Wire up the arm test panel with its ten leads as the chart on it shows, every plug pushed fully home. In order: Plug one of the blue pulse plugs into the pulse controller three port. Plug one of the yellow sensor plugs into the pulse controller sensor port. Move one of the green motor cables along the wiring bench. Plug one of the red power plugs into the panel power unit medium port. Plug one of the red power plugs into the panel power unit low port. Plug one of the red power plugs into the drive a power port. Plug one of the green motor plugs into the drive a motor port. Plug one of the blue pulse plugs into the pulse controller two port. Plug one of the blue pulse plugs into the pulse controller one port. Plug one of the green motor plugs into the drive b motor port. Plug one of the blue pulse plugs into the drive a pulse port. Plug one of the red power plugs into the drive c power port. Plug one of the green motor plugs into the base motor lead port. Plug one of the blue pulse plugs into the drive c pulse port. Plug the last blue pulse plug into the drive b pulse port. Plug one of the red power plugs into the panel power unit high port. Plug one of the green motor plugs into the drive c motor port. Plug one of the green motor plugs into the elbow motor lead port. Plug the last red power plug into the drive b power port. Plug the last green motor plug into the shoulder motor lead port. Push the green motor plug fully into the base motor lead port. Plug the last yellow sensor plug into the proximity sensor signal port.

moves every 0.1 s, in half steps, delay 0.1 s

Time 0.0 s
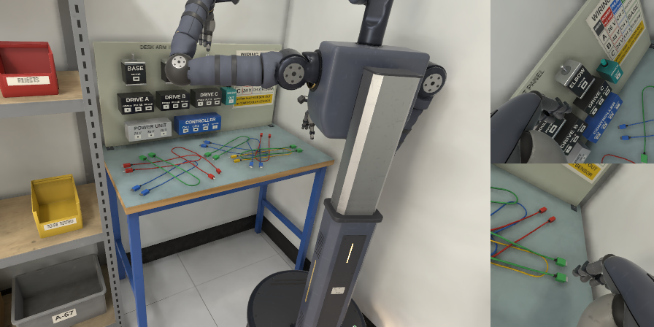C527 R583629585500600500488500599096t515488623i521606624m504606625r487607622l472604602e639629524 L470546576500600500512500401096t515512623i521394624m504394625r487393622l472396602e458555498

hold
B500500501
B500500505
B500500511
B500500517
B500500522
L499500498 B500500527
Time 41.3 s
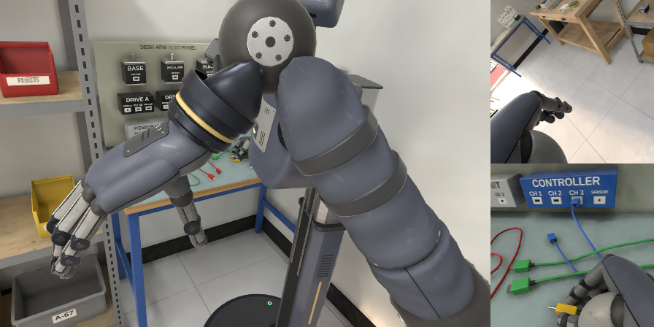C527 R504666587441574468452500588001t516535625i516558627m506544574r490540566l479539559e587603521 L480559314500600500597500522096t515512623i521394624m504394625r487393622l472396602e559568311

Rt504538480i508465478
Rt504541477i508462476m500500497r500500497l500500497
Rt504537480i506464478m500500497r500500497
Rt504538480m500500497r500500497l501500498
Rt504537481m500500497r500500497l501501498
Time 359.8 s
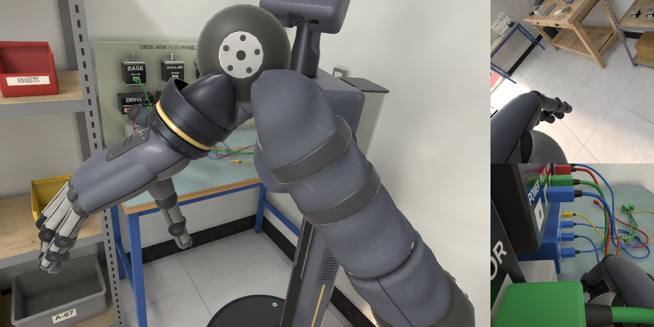C527 R421652600486578561598500522002t511536624i516560626m507545563r490543556l478542551e468621520 L476562317499600500599500517096t515512623i521394624m504394625r487393622l472396602e553570310

R502504499498500501500t500498500i500503500
R504502499496494509500t500497500i499504500
R506500500496488517500t501492500i499508499m500500502r500499502l500499501
R506498500495486522500t502493500i499506499m500501504r500497503l501497503
R507498502493486522500t503495500i500503499m500499504r500499505l501498505
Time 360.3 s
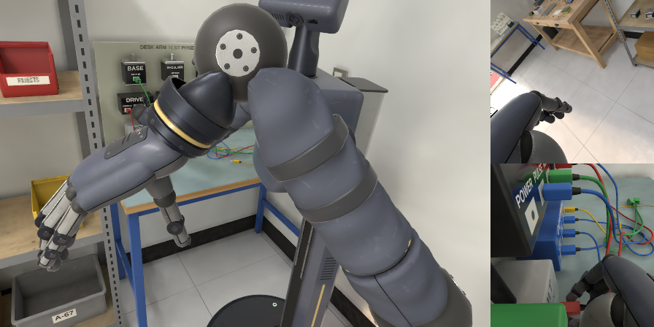C527 R421652600476578558596509528011t512530624i515566626m507545564r490542557l478541551e472626517 L475562318500600500599500517096t515512623i521394624m504394625r487393622l472396602e553570310

R506500500491486523500m499498507r500499503
R506500500491486523500m499499506r500500502l500500502
R506500500491484521500t501500500i500499500r500500502l500500502
R506500500491484521500m500500502r500500503
R508500500491486521500m500500502r500500504
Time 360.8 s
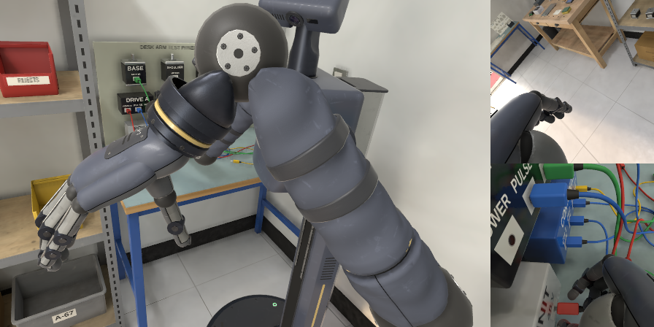C527 R422652599453575546587531539014t514526624i515568625m506544572r490541562l478539556e479631513 L475562318500600500599500517096t515512623i521394624m504394625r487393622l472396602e553570310

R508502500490488519500m500500502r500500505l500500502
R504500501495492512500m500500502r500500505
Rr500500505l500500502
hold
R500502500
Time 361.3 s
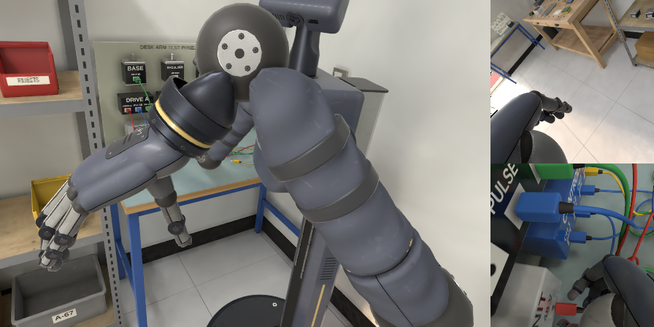C527 R423652599441571539580542543014t515527624i515568625m506543574r490540569l478539559e481633512 L476561318500600500599500517096t515512623i521394624m504394625r487393622l472396602e553570310

Rr500500501
hold
hold
Rr500500499
Rr500500498
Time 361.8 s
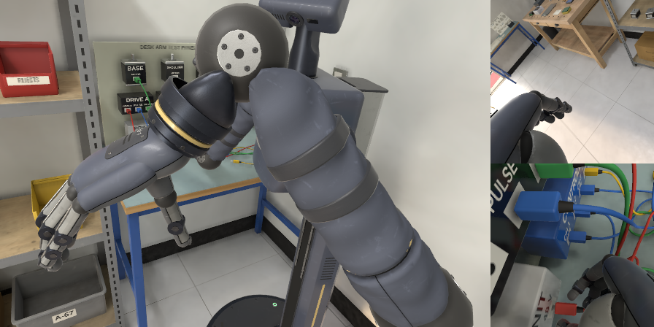C527 R423652599441571539580542543014t515527624i515568625m506543574r490540570l478539559e481633512 L475561318500600500599500517096t515512623i521394624m504394625r487393622l472396602e553570310

Rr500500497
R501500502
Rr500500498
hold
Rt500503500i500496500
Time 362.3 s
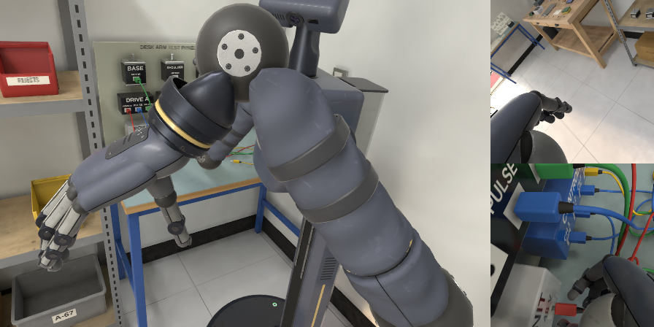C527 R423652599441571539580542543014t515527624i515568625m506543574r490540566l478539559e481633512 L476561318500600500599500517096t515512623i521394624m504394625r487393622l472396602e553570310

R499500498t500504500i500495500
Ri500495500
R498502499t500504500i500495500
Ri500495500
Rt500503500i500499500
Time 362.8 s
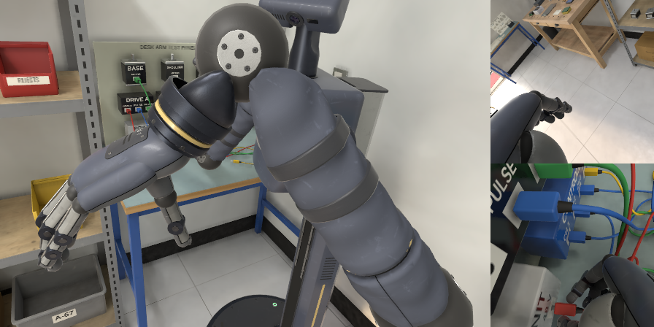C527 R423652599441571539580542543007t515531624i515563626m506543574r490540566l478539559e481633512 L476561318500600500599500517096t515512623i521394624m504394625r487393622l472396602e553570310

Rt501506499i501491498
Rt502522492i504476490m500500497r500501498l501500498
Rt505535483i508463481r500500497
Rt505536482i508463479m500500497r500500497l501501497
R500500500t503528488i506471486m500500497r500500497
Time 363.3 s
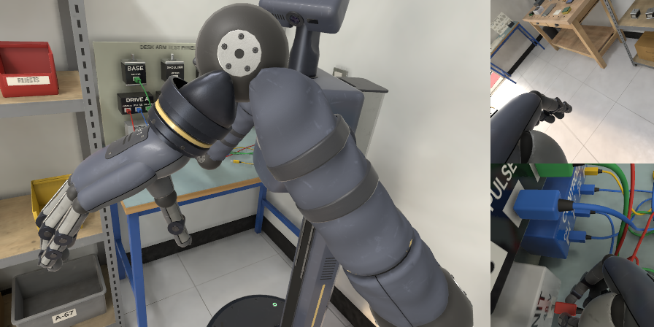C527 R422652599441571539580542543001t516535623i516559625m506544572r490540563l479539557e481633512 L475561318500600500599500517096t515512623i521394624m504394625r487393622l472396602e553570310

Rt502519493i504478491m500500497r500500497l501500498
R500500500t501516494i503480492m500500497r500500497l500500498
Rt501517494m500500497r500500497l500500498
R496502501500506500500m500500497l500500498
R490502503500514500500m500500497r500501497l500501498
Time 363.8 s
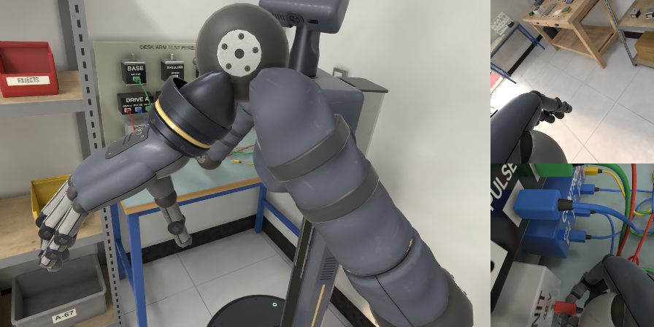C527 R422652599442571540580542542002t516535623i515560625m506544567r490540559l479540554e481633512 L476561318500600500599500517096t515512623i521394624m504394625r487393622l472396602e553570310

R489500505500518500500t502519493i504478491m500500497l500501498
R487500507501516502500t503523491i505474489m500500497l500501498
R488502511501510502500t504527489i506470486m500501498r499501499
R488502516t505530487i507466483m500501498l500501499
R486500518t506532484i508463480r500501499
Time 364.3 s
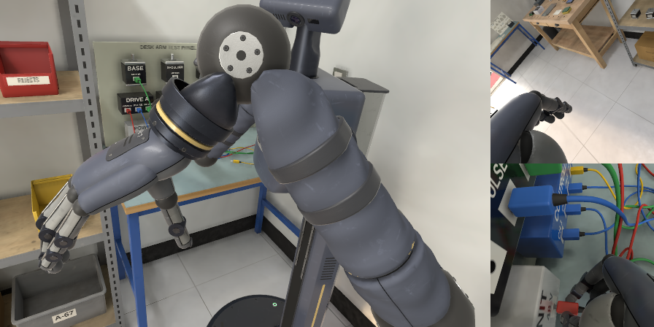C527 R421652599447571545585543532000t513537623i515561626m507545563r490541557l478541551e477630512 L476562317499600500599501517096t515512623i521394624m504394625r487393622l472396602e553570310

R487500520t507535481i509459476r500501499
R484502519502506499500
R486502516502510499500r500501499
R486502516502512501500t510532483
R488502516502512501500
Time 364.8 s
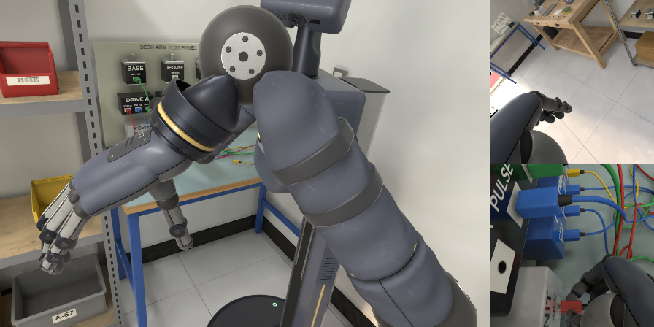C527 R420651600450572549587542526000t509542621i515563626m507545562r490543556l478542551e474628513 L476562317499600500599501517096t515512623i521394624m504394625r487393622l472396602e553571310

hold
R489504515
R489504515501500502500
hold
R491504515502496501500
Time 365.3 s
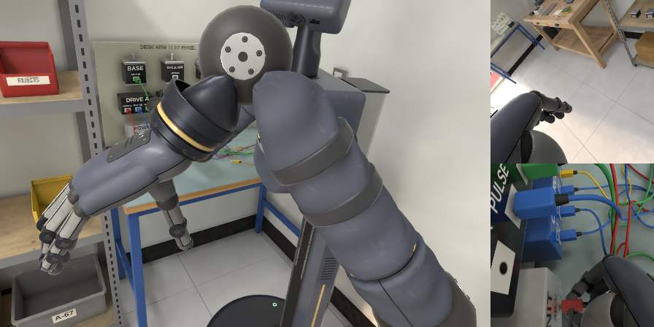C527 R420651600452572551588542523000t508543620i515564626m507545562r490543556l478542551e473627514 L476562317499600500599501517096t515512623i521394624m504394625r487393622l472396602e553570310

R497502505502488501500
R503502497502482501500
R501502496501492502500
R497500497500506500500
R496502501500510500500t507527486i508459479
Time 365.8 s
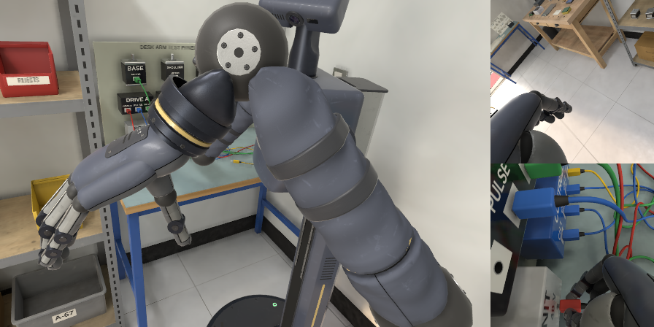C527 R421651599449571549586543528000t511542621i516563626m507545562r490543556l478542551e475629512 L475561318500600500599500517096t515512623i521394624m504394625r487393622l472396602e553570310

R495504505500508500500t508530483i509456475
R494504510t508530483
R493504512t508530483
R491504515
R490504517
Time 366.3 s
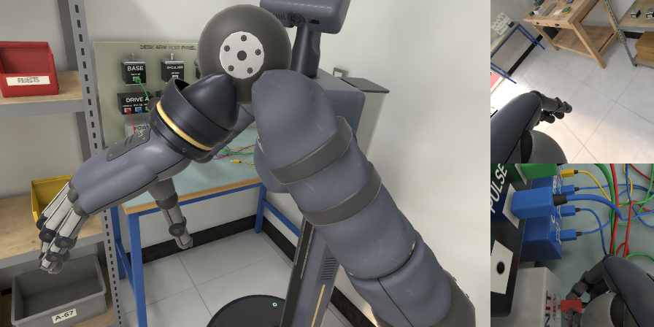C527 R420651600451571550587542524000t509543620i515564626m507545562r490543556l478542551e473627513 L476562317499600500599501517096t515512623i521394624m504394625r487393622l472396602e554570310

R488504516501504502500
R488504516502508501500t510528485
R488504516502510501500
R490504517502508501500
R490504517
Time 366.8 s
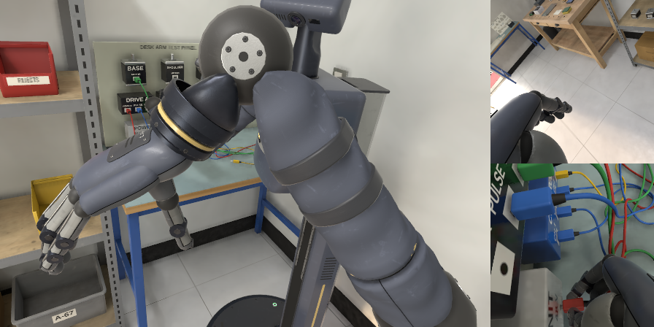C527 R420651600455571554589542518000t507544620i515564626m507545562r490543556l478542551e471626514 L476562317499600500599501517096t515512623i521394624m504394625r487393622l472396602e554571310

hold
R491504515500500500500
hold
hold
R497504505t509521490i507464484
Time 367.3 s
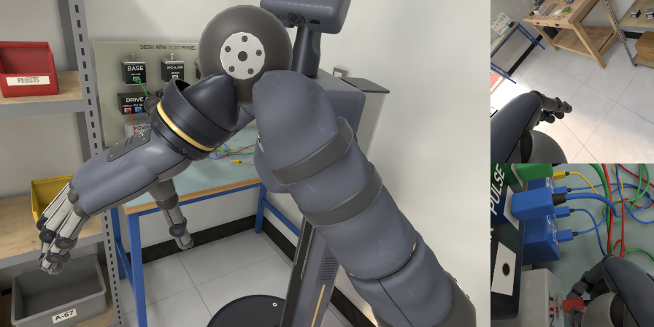C527 R420651601456572554589542516000t507545619i515565626m507545562r490543556l478542551e471625514 L476562317499600500599501517096t515512623i521394624m504394625r487393622l472396602e553570310

R501504498t503507498i502487497
R501504498t499500500i500501500
R501504498502498499500t499499500i499503500
R501504498502490493500t499498499i499504499
R505504497503484487500t500497499i499504499
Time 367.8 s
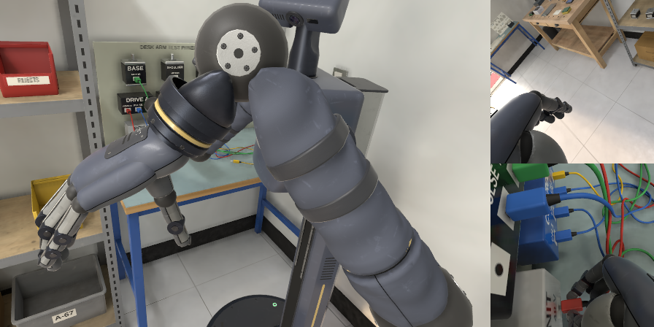C527 R420652600455572553589540520000t507541620i515567627m507545562r490543556l478542551e472627513 L475562318500600500599500517096t515512623i521394624m504394625r487393622l472396602e553570310

R508500498506480482500t504489502i500504499m500499505r500498504l501498502
R508498500506480482500t507486504i501500500m500499506r500499503l500499503e521516509
R506498500506480482500t507488504m500501507r500498507l501498506
R504500501506480484500t504494502i500497500r500499504l500499503
R504500501508480483500m500501504l501498503
